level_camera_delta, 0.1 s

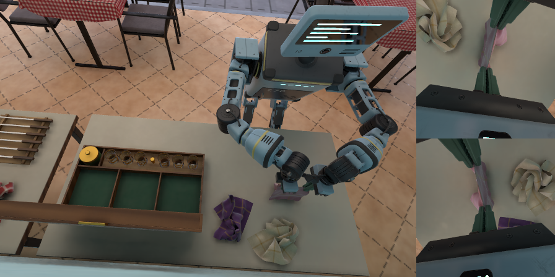R 371 873 285, 15 99 -4, -6 -3 -100, 2. L 468 871 280, -16 99 -2, 6 3 100, 3. Base. Camera 1022, 5 86 50, 100 -6 0

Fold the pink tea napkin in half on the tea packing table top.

R500510511495500500498 L503510512495500500497 B500500500
